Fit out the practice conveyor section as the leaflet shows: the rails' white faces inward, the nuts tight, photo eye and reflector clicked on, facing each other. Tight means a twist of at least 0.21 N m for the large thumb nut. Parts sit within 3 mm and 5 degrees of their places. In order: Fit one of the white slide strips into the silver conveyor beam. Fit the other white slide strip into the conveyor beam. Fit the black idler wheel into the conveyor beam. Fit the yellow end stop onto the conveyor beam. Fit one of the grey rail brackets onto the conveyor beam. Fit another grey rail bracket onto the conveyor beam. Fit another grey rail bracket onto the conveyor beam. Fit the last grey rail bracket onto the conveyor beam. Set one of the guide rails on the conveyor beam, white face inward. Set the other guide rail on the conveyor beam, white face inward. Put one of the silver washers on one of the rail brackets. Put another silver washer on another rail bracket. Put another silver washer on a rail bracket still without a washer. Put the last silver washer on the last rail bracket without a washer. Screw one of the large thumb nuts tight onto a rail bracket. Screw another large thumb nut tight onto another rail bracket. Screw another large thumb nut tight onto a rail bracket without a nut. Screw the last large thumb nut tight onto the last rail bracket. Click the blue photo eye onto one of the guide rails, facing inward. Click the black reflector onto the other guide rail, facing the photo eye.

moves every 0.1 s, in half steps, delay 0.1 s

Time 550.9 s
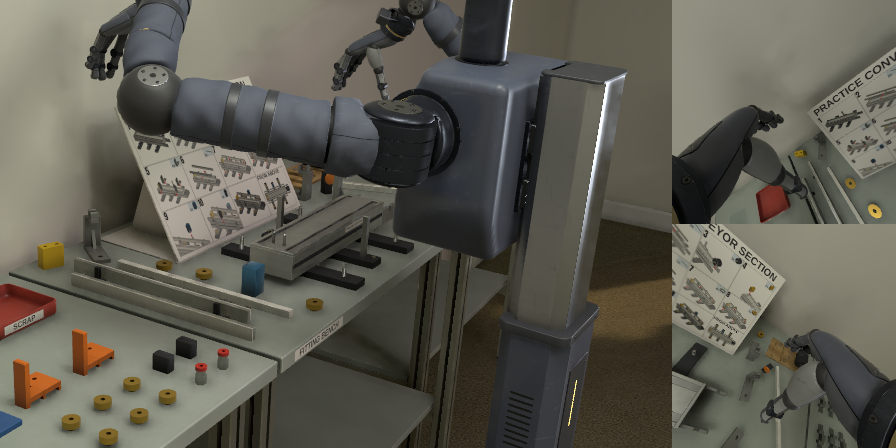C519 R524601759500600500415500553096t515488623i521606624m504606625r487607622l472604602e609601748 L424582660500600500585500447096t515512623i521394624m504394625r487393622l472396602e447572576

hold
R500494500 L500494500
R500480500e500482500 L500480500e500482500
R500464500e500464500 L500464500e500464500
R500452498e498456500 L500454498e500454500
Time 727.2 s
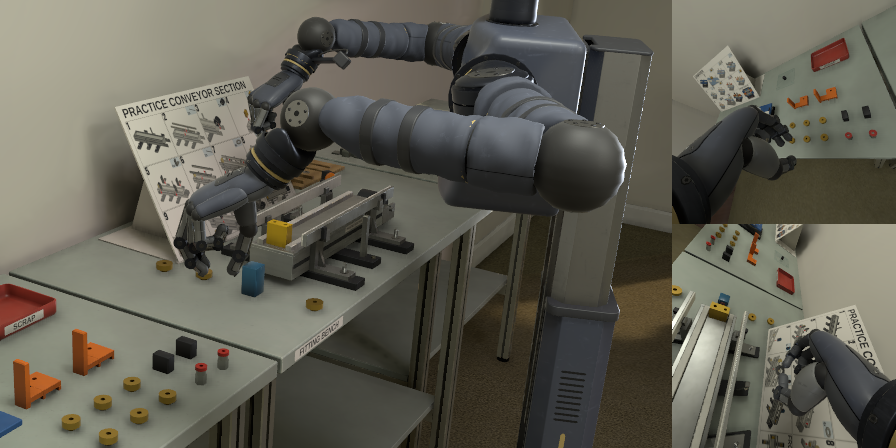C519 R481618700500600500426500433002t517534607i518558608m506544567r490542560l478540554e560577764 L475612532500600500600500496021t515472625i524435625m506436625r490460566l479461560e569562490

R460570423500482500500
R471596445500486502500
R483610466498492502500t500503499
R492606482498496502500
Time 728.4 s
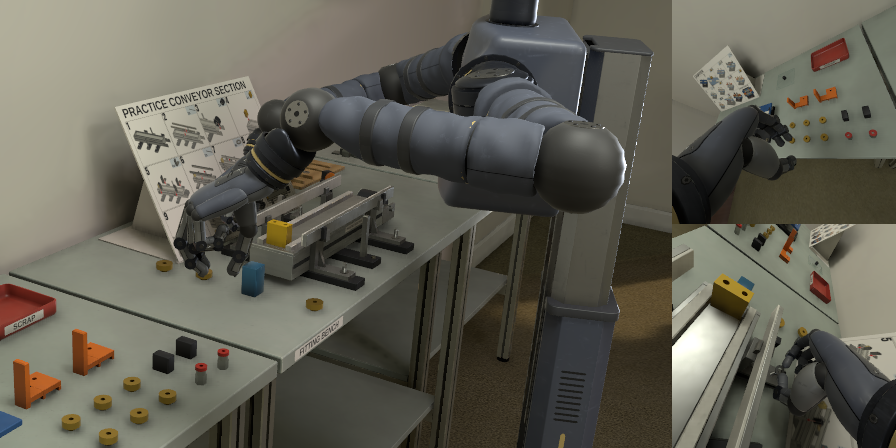C519 R470655680500600500439500421003t518533607i519558608m506545565r490542558l478541552e542597753 L475612532500600500600500496021t515472625i524435625m506436625r490460566l479461560e569562490

R496506500
R494512502
R494512502
R496508500
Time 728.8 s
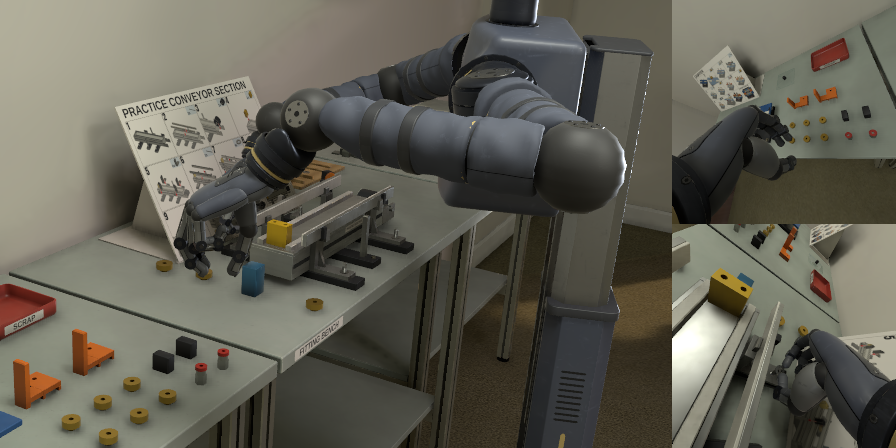C519 R469657680500600500439500421003t518533607i519558608m506545565r490542558l478541552e542597752 L475612532500600500600500496021t515472625i524435625m506436625r490460566l479461560e569562490

hold
hold
R500500502
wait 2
R502502500
R502506500
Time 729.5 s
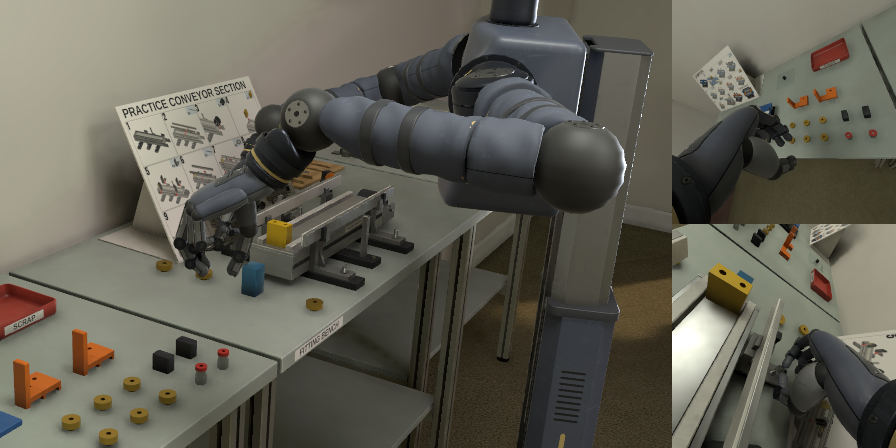C519 R469657680500600500439500421003t518533607i519558608m506545565r490542558l478541552e541598752 L475612532500600500600500496021t515472625i524435625m506436625r490460566l479461560e569562490

R502508500
R500510500
R500512500
R500512500
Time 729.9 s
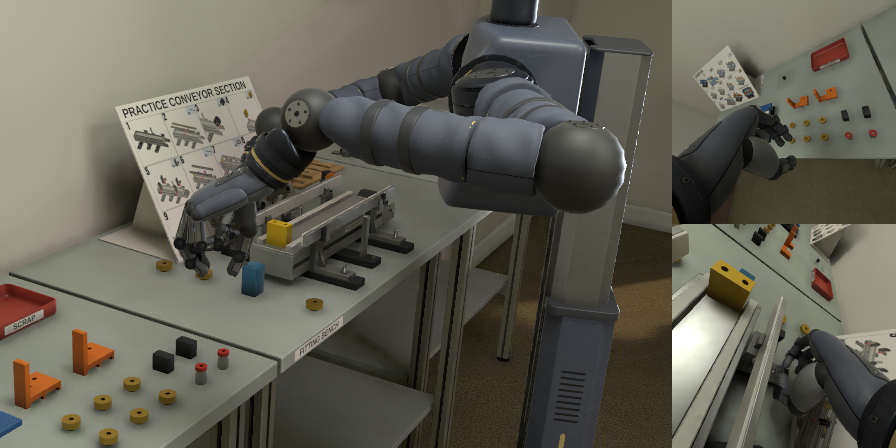C519 R469659680500600500439500421003t518533607i519558608m506545565r490542558l478541552e542598752 L475612532500600500600500496021t515472625i524435625m506436625r490460566l479461560e569562490

R500512500
R500510500
R500508500
hold
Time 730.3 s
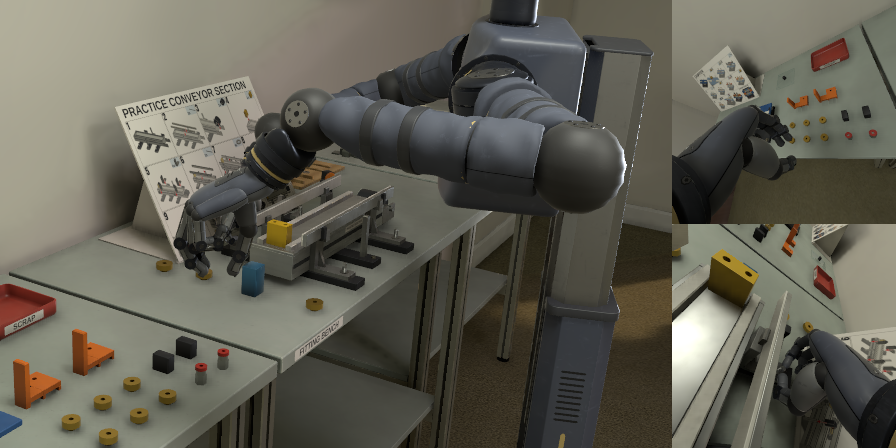C519 R469662680500600500439500421003t518533607i519558608m506545565r490542558l478541552e542599751 L475612532500600500600500496021t515472625i524435625m506436625r490460566l479461560e569562490

hold
Rt500504498
Rt500502499i500498499
Rt500499500i500501500
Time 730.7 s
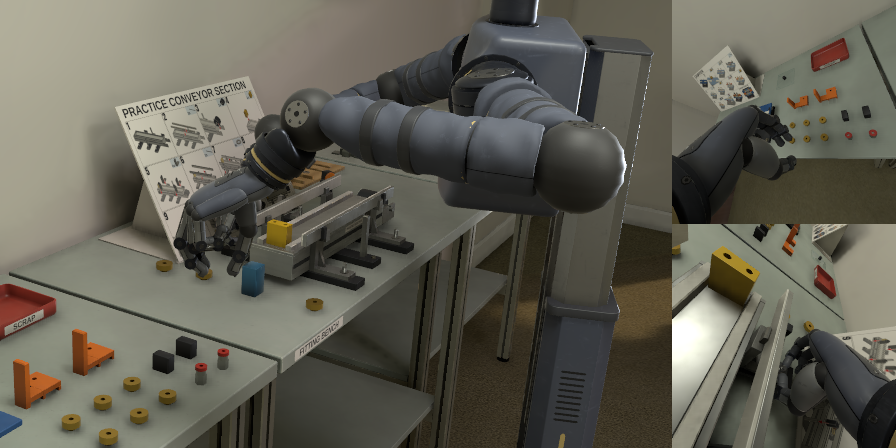C519 R469662680500600500439500421003t518533607i519558608m506545565r490542558l478541552e542600751 L475612532500600500600500496021t515472625i524435625m506436625r490460566l479461560e569562490

Rt500498500i500502500
Rt500496500i500504500
Rt500495500i499507500m500499503r500500502l500499502
Rt500497500m500499505r500499504l501498503
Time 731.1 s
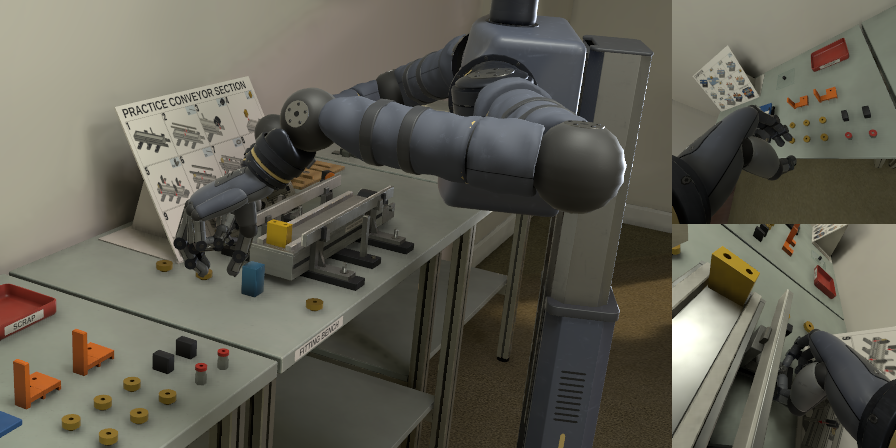C519 R469662680500600500439500421006t518531607i519560608m506545565r490542558l478541552e542600751 L475612532500600500600500496021t515472625i524435625m506436625r490460566l479461560e569562490

Rm500499507l501498503
Rm500500506l501498503
Rm500500504r500500502l500499503
R500498500l500500502
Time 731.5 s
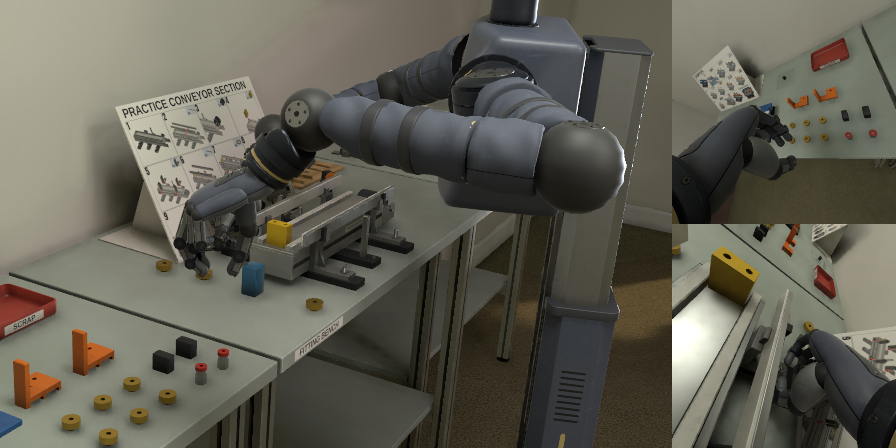C519 R469662680500600500439500421011t518528607i518565608m506544572r490541561l479539556e542600751 L475612532500600500600500496021t515472625i524435625m506436625r490460566l479461560e569562490

R500484500m500500501r500500502l500500502
R500462500m500500501r500500502e496478508
R504434508l500500502
R512412520500504500500r500500502
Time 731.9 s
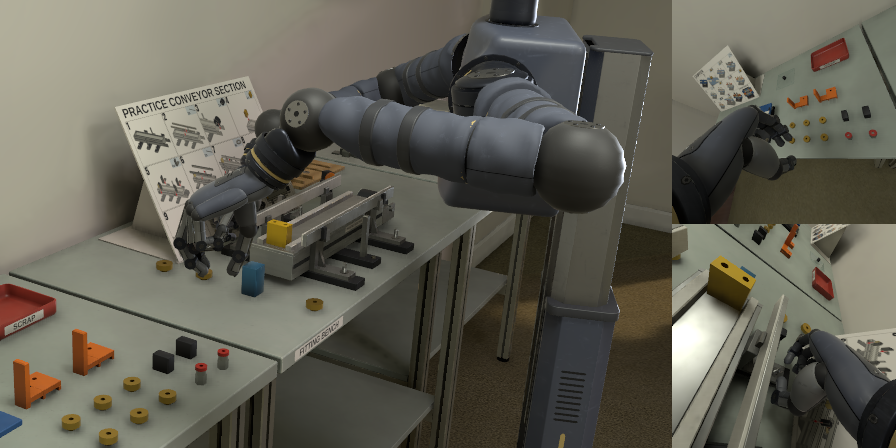C519 R469658680500600500439500421011t518528607i518565608m506544574r490541564l479538558e541598752 L475612532500600500600500496021t515472625i524435625m506436625r490460566l479461560e569562490

R525414545500508500500l500501501
R540430573500512500500
R550454591500518500500
R554474599500520498500
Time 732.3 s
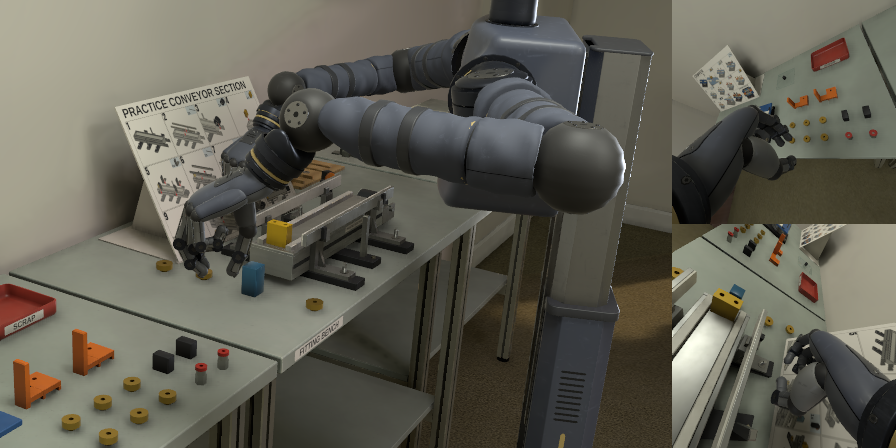C519 R474641690499600500434500425011t518528607i518565608m506544574r490541566l478539560e550588759 L475612532500600500600500496021t515472625i524435625m506436625r490460566l479461560e569562490

R556490601498522498500
R554498601498526500500
R550502603500528500500
R544504605500528498500
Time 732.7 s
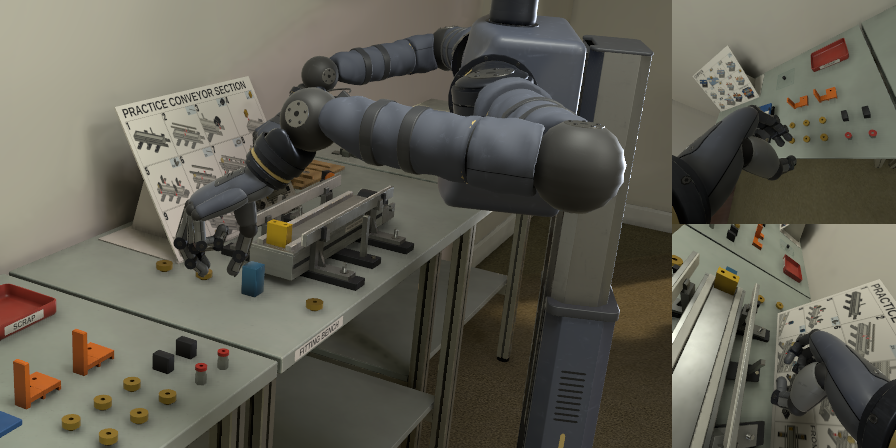C519 R486637711499600499422499437011t518528607i518565608m506543574r490541566l478539560e572576766 L475612532500600500600500496021t515472625i524435625m506436625r490460566l479461560e569562490

R538504609500530498500
R534504611500532498500
R528502611500532500500
R522502612502532500500
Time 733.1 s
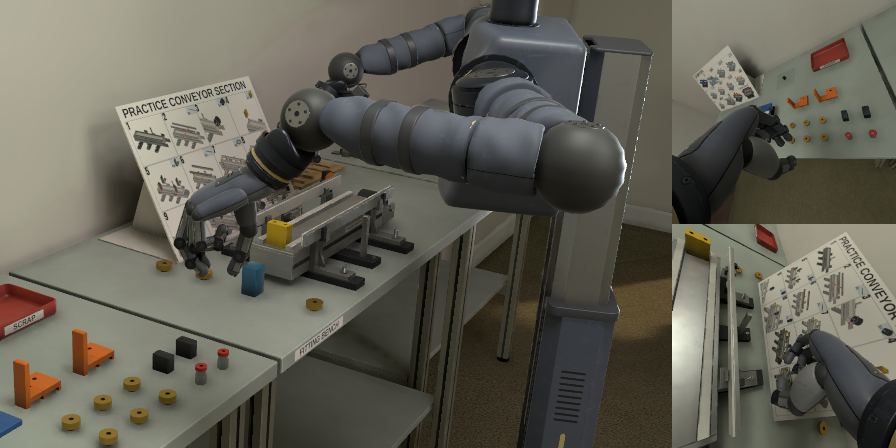C519 R494638732500600499411499454011t518528607i518565608m506543574r490541566l478539560e588564766 L475612532500600500600500496021t515472625i524435625m506436625r490460566l479461560e569562490

R516502612502532500500e530484493
R512504612500530500500
R505502614500530500500
R501502616500530498500
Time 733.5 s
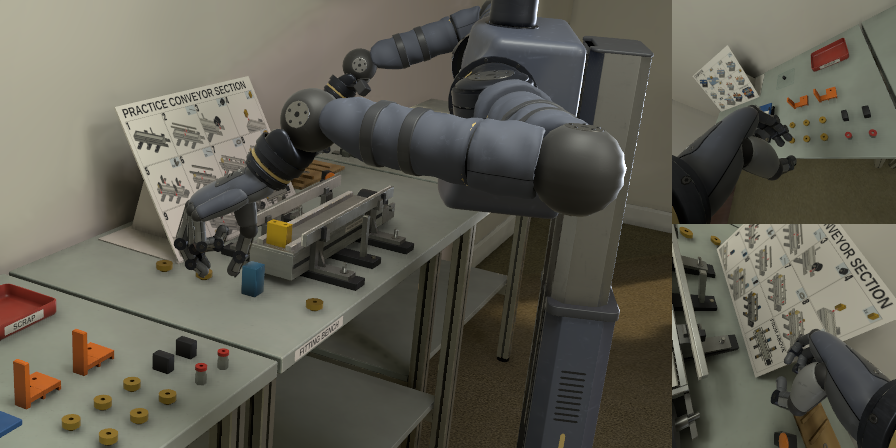C519 R498639759499600499402499479011t518528607i518565608m506543574r490541566l478539560e594559764 L475612532500600500600500496021t515472625i524435625m506436625r490460566l479461560e569562490

R499502616500530498500
R498502614502528500500
R498506614502526500500
R498512614502524500500
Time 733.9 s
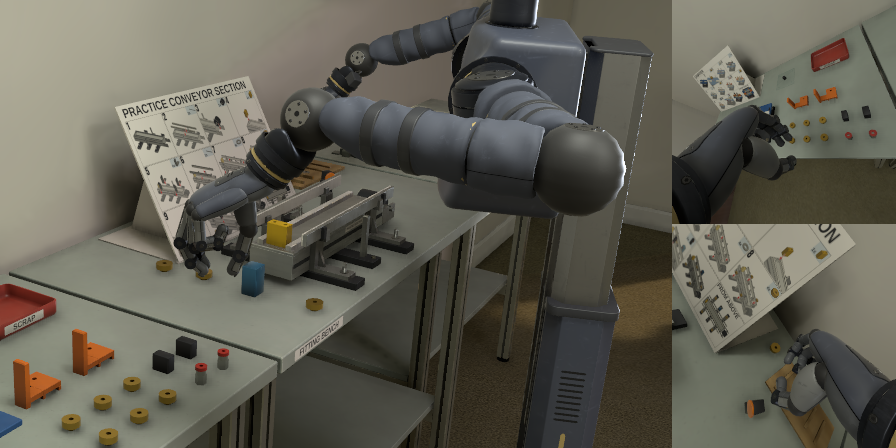C519 R499639785500600499400500501011t518528607i518565608m506543574r490541566l478539560e592561765 L475612532500600500600500496021t515472625i524435625m506436625r490460566l479461560e569562490

R498528612502522500500
R496544606502518500500
R496562582500512500500
R497572554502508500500
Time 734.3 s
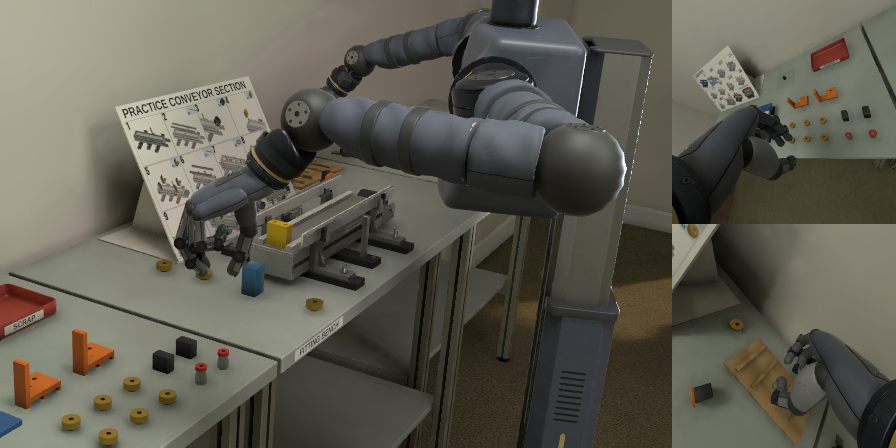C519 R498645809500600499401500517011t518528607i518565608m506543574r490541566l478539560e583569766 L475612532500600500600500496021t515472625i524435625m506436625r490460566l479461560e569562490

R499566528
R502552510502502500500e472518497
R502530500e486508498
hold
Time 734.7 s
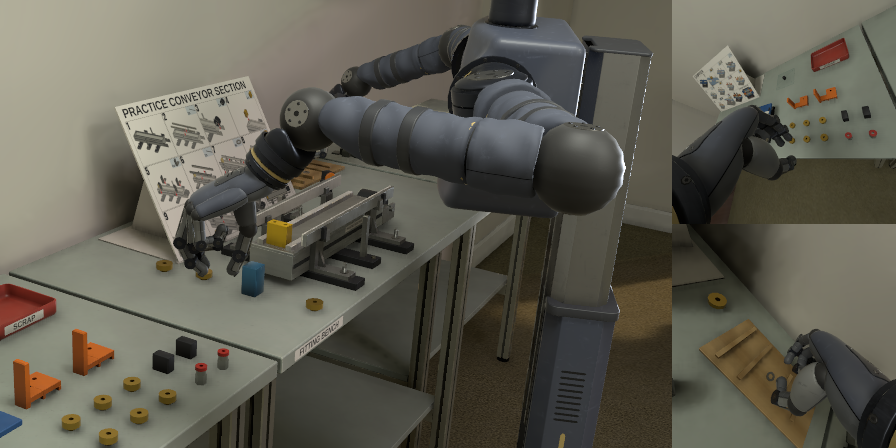C519 R498658817500600499402500521011t518528607i518565608m506543574r490541566l478539560e575577766 L475612532500600500600500496021t515472625i524435625m506436625r490460566l479461560e569562490

hold
hold
R500500500
hold
R500504500
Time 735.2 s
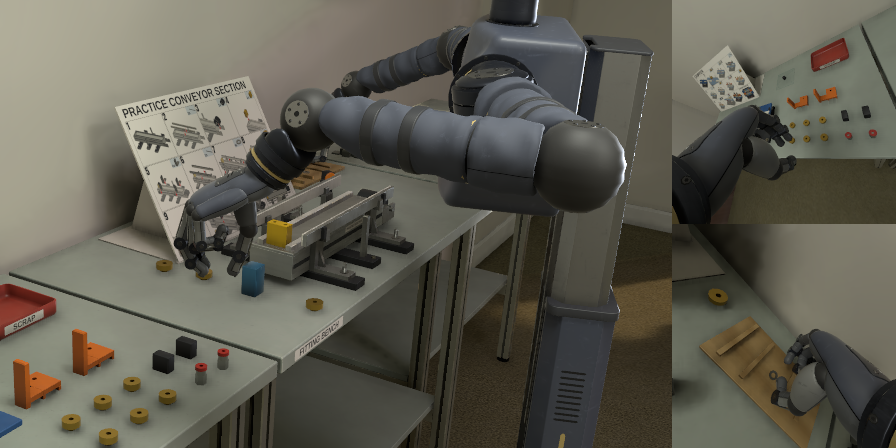C519 R498660817500600500402500521011t518528607i518565608m506543574r490541566l478539560e574577766 L475612532500600500600500496021t515472625i524435625m506436625r490460566l479461560e569562490

R500516500
R502526500500502500500
R502526498
R500520500
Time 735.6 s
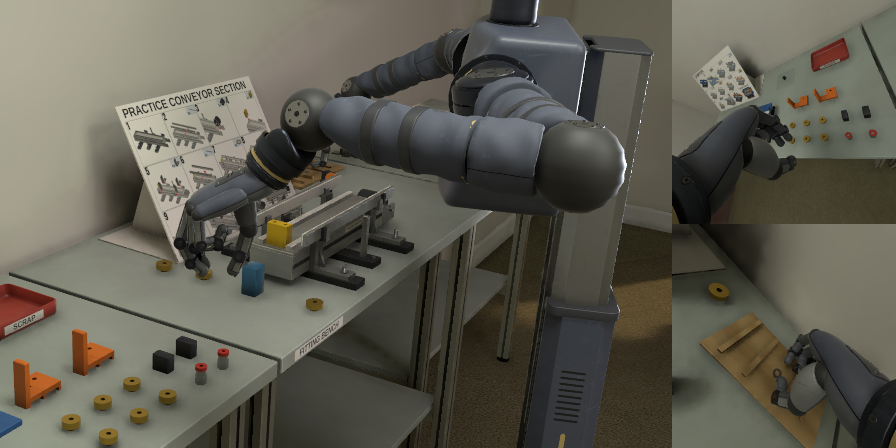C519 R498663816500600499402500522011t518528607i518565608m506543574r490541566l478539560e573579766 L475612532500600500600500496021t515472625i524435625m506436625r490460566l479461560e569562490

R500516500
R500512500
R500508500
hold
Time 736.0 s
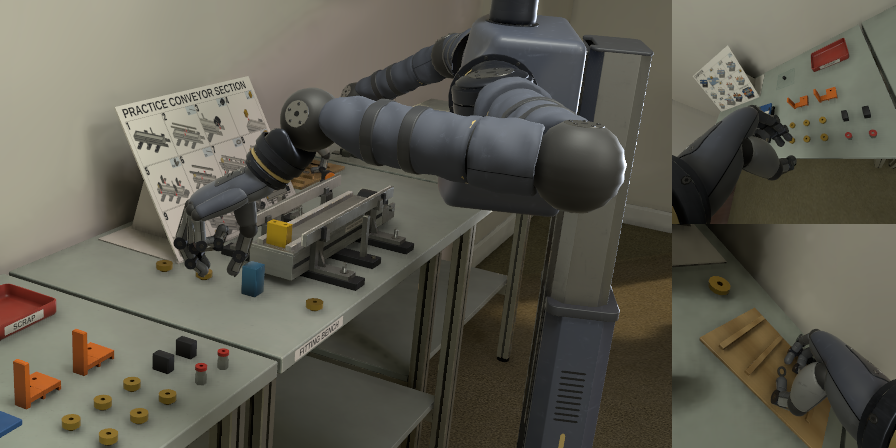C519 R498666817500600500402500522011t518528606i518565607m506543574r490541566l478539560e572581765 L475612532500600500600500496021t515472625i524435625m506436625r490460566l479461560e569562490

Rt500501500
Rt500505500i500496501
hold
Ri500496500
Rt500502500i501495500
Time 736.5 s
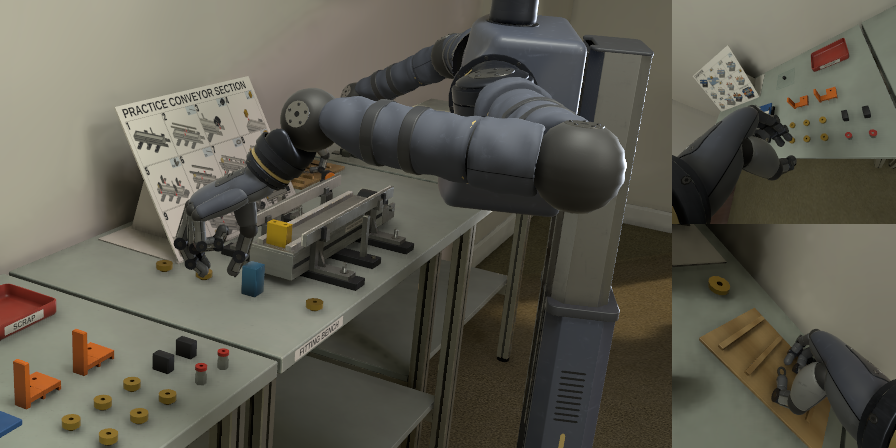C519 R498666817499600500402499522008t518531606i518564607m506543574r490541566l478539560e572581765 L475612532500600500600500496021t515472625i524435625m506436625r490460566l479461560e569562490

hold
Rt500501500i501496501
hold
Rt500500499i500499499m500500499l500500499
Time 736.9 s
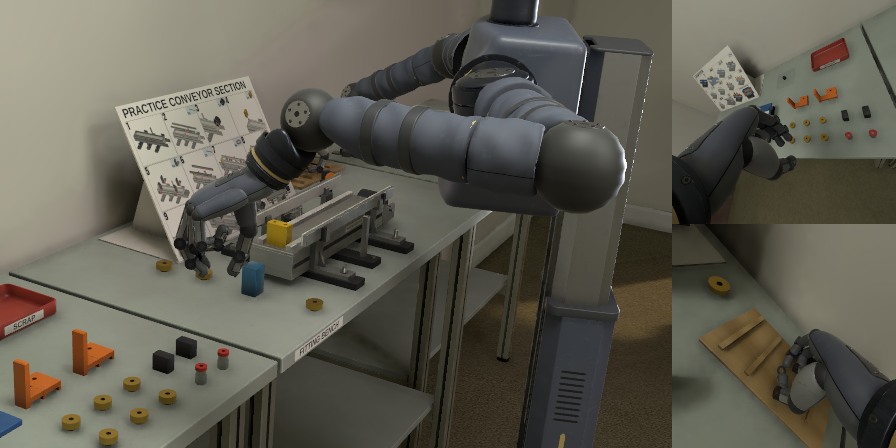C519 R498666817499600500403499522003t518534606i519559608m506544574r490541566l478539560e572581765 L475612532500600500600500496021t515472625i524435625m506436625r490460566l479461560e569562490

Rt500502498i500497498m500500497r500500497l501500497
hold
Rt500504499i500496499m500500497
Rm500500497r499500497l500500498
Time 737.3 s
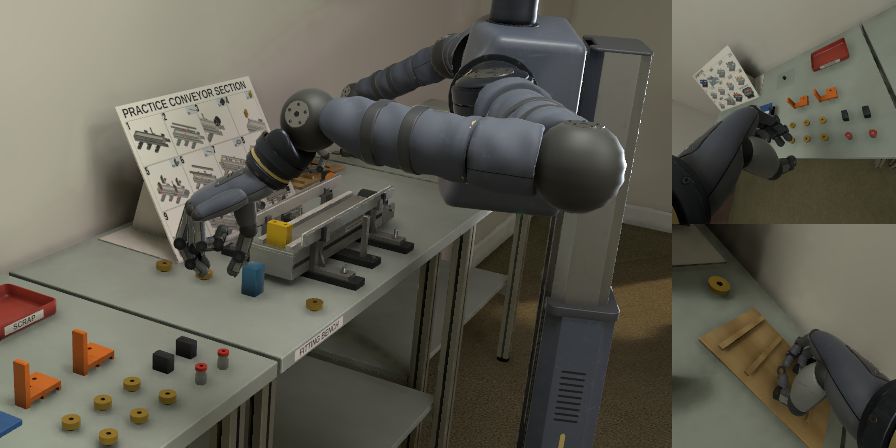C519 R498666817499600500402499522003t518533606i519559607m506544572r491541564l479539557e572581765 L475612532500600500600500496021t515472625i524435625m506436625r490460566l479461560e569562490

Rm500500497l500500498
R502504500m500500497r500500497l500500498
Rm500500497r500501497l500501498
hold
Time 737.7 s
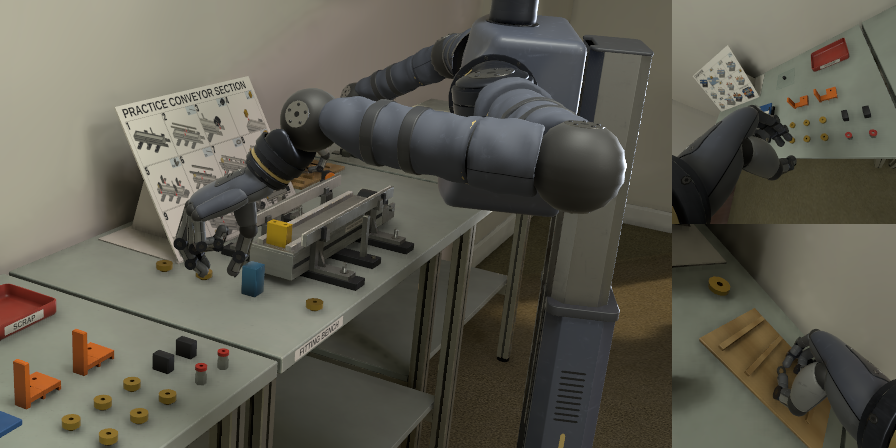C519 R498666817499600500402499522002t517533606i518558607m506544569r490541561l479539555e572581765 L475612532500600500600500496021t515472625i524435625m506436625r490460566l479461560e569562490

Rm500501498r500501498l500501498
hold
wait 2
R502496500
R502488500
